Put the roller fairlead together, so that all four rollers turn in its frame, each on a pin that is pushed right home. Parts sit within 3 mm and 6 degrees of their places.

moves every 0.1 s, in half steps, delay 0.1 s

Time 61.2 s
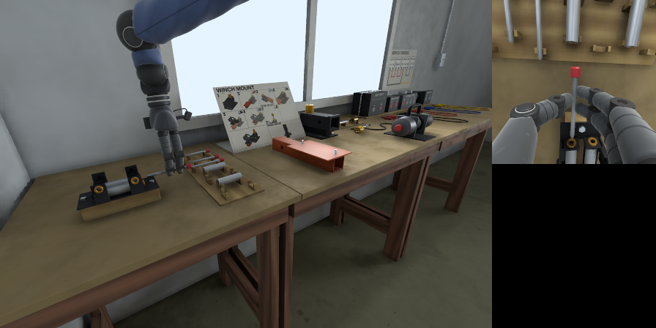C522 R440561404505600492551490414001t500488676i515512678m485512678e535439381

hold
hold
hold
hold
hold
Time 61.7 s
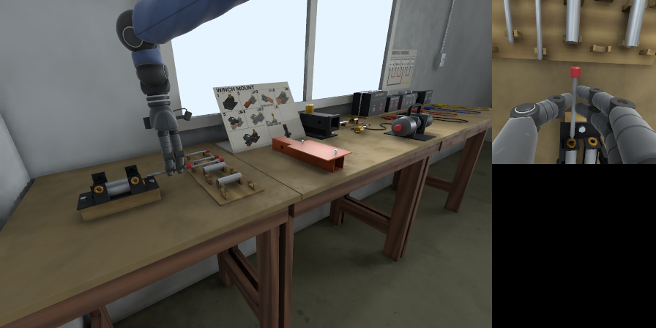C522 R440561404505600492551490414001t500488676i515512678m485512678e535439381

hold
hold
hold
hold
hold
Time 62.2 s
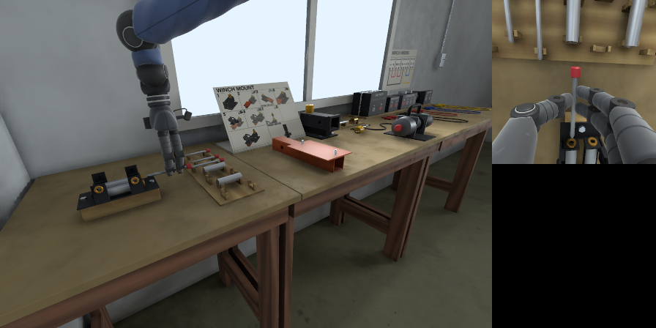C522 R440561404505600492551490414001t500488676i515512678m485512678e535439381

hold
hold
hold
hold
hold
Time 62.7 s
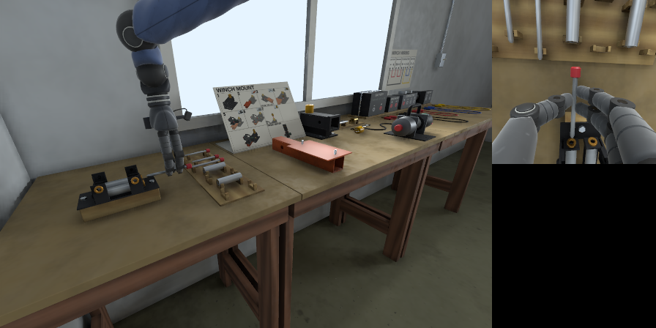C522 R440561404505600492551490414001t500488676i515512678m485512678e535439381

hold
hold
hold
hold
hold
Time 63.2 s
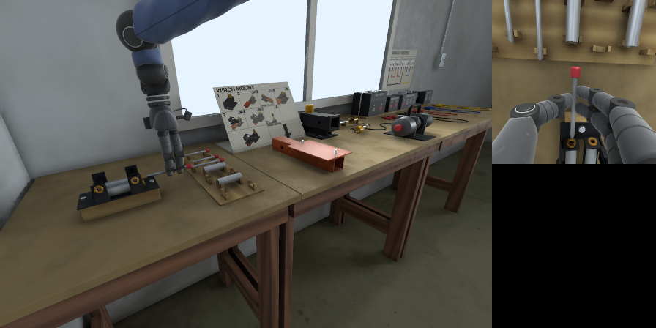C522 R440561404505600492551490414001t500488676i515512678m485512678e535439381

hold
hold
hold
hold
hold
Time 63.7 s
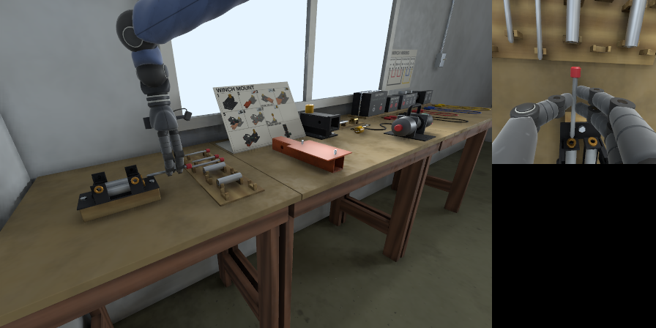C522 R440561404505600492551490414001t500488676i515512678m485512678e535439381

R495498494502500499500
R488500490
R482500487e476504488
R482498487
R482496487
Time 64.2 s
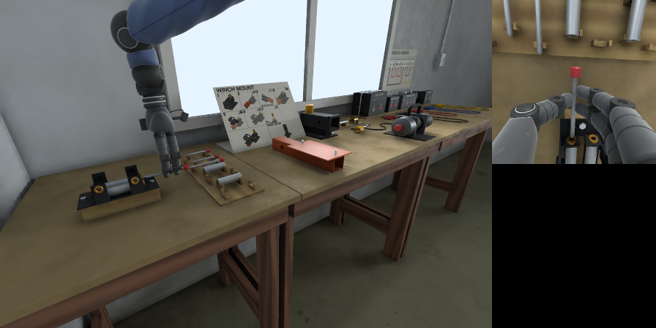C522 R437561402506600492551491414001t500488676i515512678m485512678e532438379

R480498488
R482498487
R485498488t500515493i500485494m500487494
R491498491t500505498i500495498m500495498
Rt500499500i500501500m500501500
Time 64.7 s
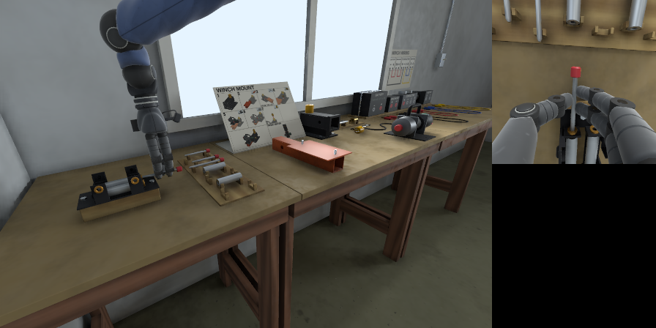C522 R434561399506600492551491414002t500487676i515512679m485512678e529439377

Rt500498500i500502500m500502500
Rt500497500i500503500m500503500
Rt500496500i500504500m500504500
Rt500491500i500508499m500508500
Rt500493500m500506500
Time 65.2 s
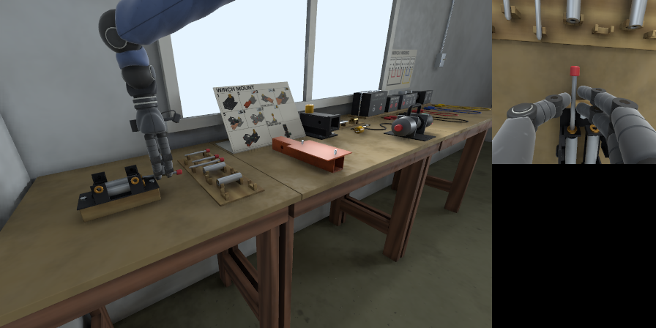C522 R433561399506600492551491414010t500483677i515516679m485516678e529439377

Rt500496500
Rt500499500i500502500
Rm500501500
hold
hold
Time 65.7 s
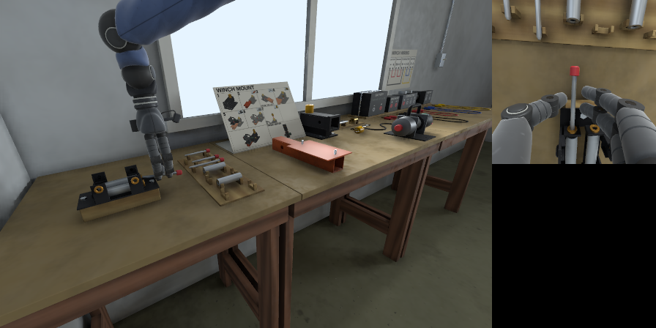C522 R433561399506600492551491414022t500477677i515522678m485521678e529439377

hold
hold
hold
hold
hold
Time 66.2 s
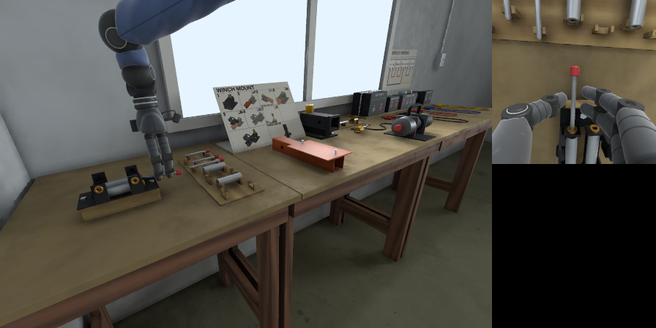C522 R433561399506600492551491414022t500477677i515522678m485522678e529439377

hold
hold
hold
hold
hold
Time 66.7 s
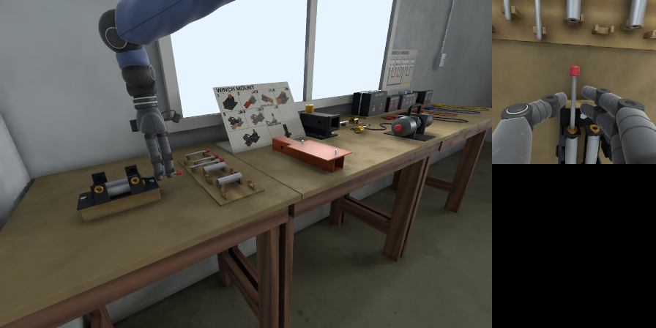C522 R433561399506600492551491414022t500477677i515522678m485522678e529439377

hold
hold
hold
hold
hold
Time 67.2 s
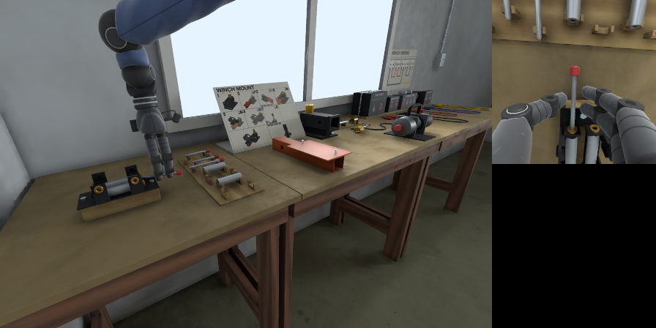C522 R433561399506600492551491414022t500477677i515522678m485522678e529439377

hold
hold
hold
hold
hold
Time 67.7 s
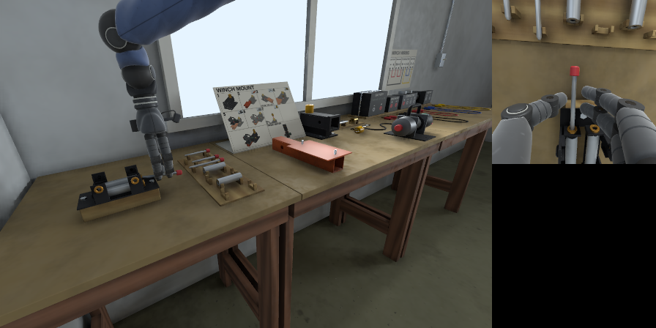C522 R433561399506600492551491414022t500477677i515522678m485522678e529439377

hold
hold
hold
hold
hold
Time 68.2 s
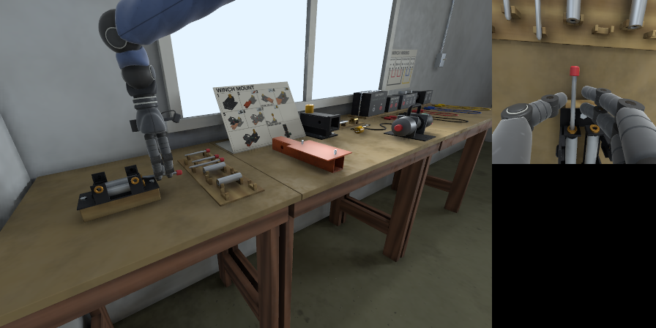C522 R433561399506600492551491414022t500477677i515522678m485522678e529439377

hold
hold
hold
R512498505501498502500
R526498516499496503500
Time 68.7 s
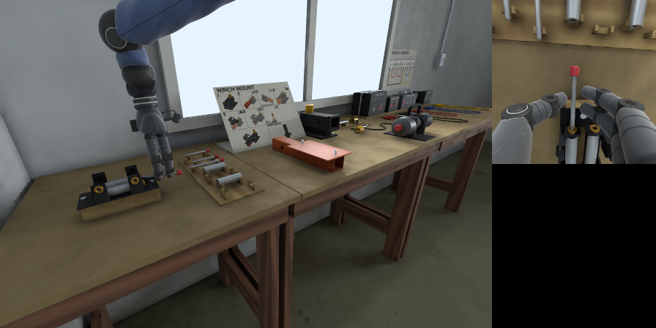C522 R434561399506600493551491414022t500477677i515522678m485522678e529439377

R545498526
R557498532
R563498535
R561498536
R547500534505500502500
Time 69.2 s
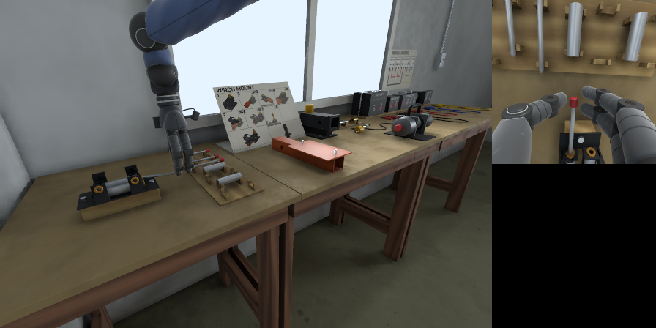C522 R447561408504600492552491415022t500477677i515522678m485522678e540438383

R528504533509500504500
R508510525510500506500
R491512518510500506500
R481508503509500504500
R479500490e481502494
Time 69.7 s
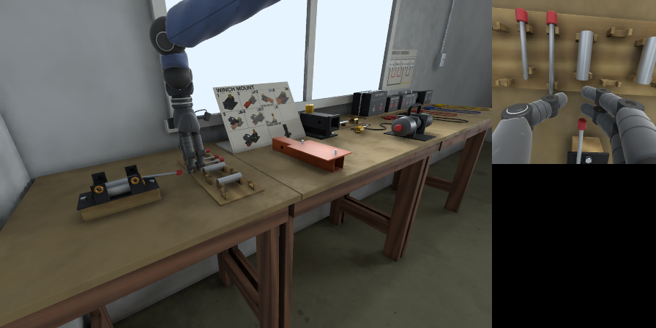C522 R451564415500600499552499415022t500477677i515522678m485522678e549438387

R478496484
R478494484
R478484484
R474472484
R464476478
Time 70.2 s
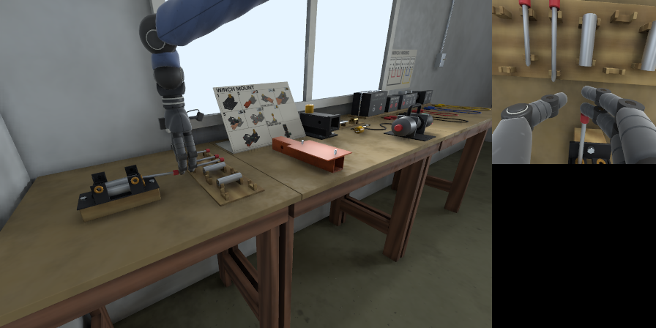C522 R445561412499600501553501415022t500477677i515522678m485522678e544436385

R456488471
R452496468
R451498466
R448498464
R449498466
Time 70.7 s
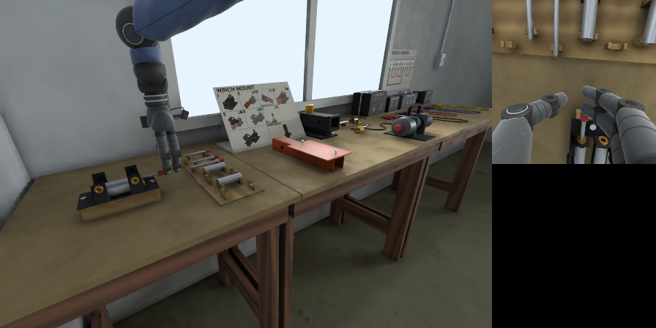C522 R435560406500600501553501415022t500477677i515522678m485522678e537437381

R456498471
R467498479
R476498483
R481498485
hold
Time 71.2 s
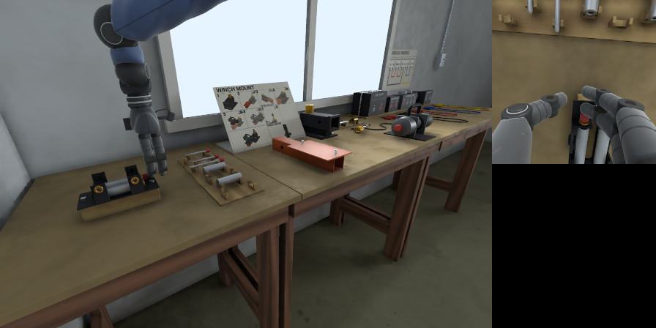C522 R427560402500600501553501415022t500477677i515522678m485522678e529439377

R490498489
Rm500500501
hold
hold
hold
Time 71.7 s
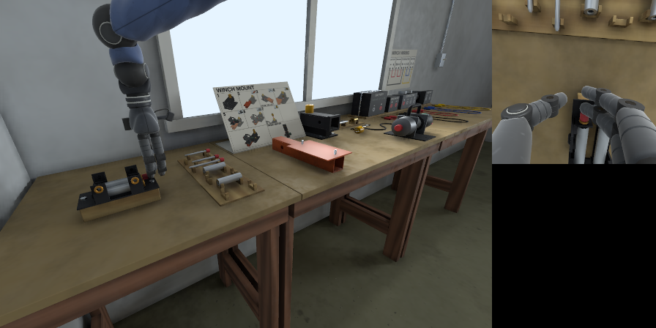C522 R427560402500600501553501415022t500477677i515522678m485521678e528439377

hold
hold
hold
hold
Rm500500499
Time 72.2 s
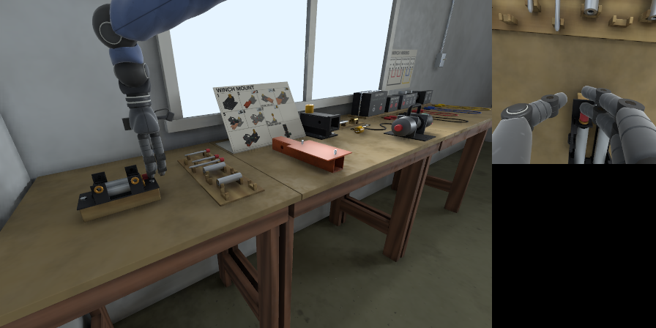C522 R427560402500600501553501415022t500477677i515522678m485521679e528439377

hold
hold
hold
hold
hold
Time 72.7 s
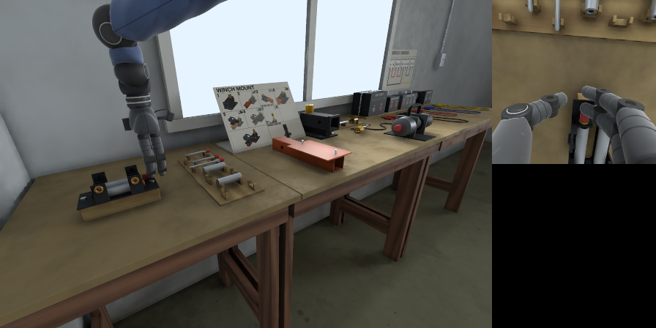C522 R427560402500600501553501415022t500477677i515522678m485521678e528439377

hold
hold
Rm500500501
hold
hold
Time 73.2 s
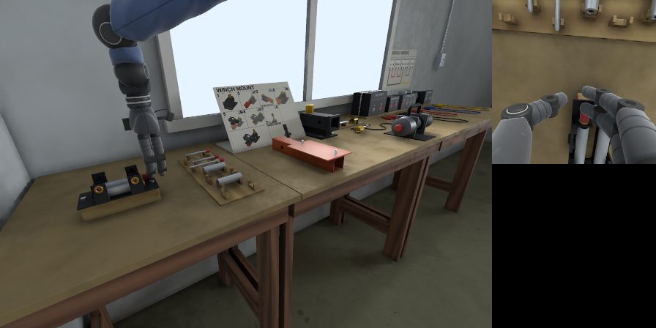C522 R427560402500600501553501415022t500477677i515522678m485521678e528439377

hold
hold
hold
hold
Rm500501500
